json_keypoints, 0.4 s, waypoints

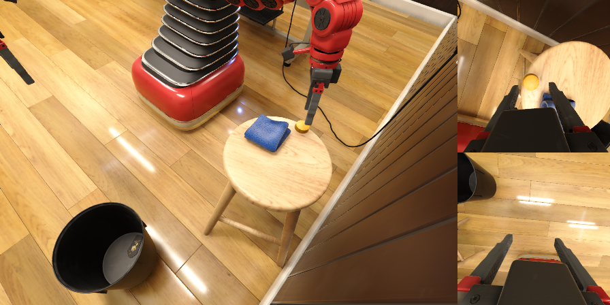R 639 100 555, 0 0 -100, 0 -100 0, 80. L 189 714 511, 10 17 -98, 87 47 17, 57. Camera 668 821 957, -44 -34 -83, -66 75 5
{"right": {"points": [638.6, 99.6, 674.6, 638.5, 149.5, 554.5, 638.6, 49.5, 554.6]}, "left": {"points": [177.8, 693.4, 628.6, 222.8, 732.0, 517.4, 155.8, 696.1, 504.6]}}

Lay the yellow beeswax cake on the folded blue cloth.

{"right": {"points": [638.7, 98.9, 674.5, 638.7, 148.9, 554.5, 638.7, 48.9, 554.5]}, "left": {"points": [188.1, 714.8, 617.0, 221.7, 735.0, 497.2, 155.3, 695.9, 496.8]}}
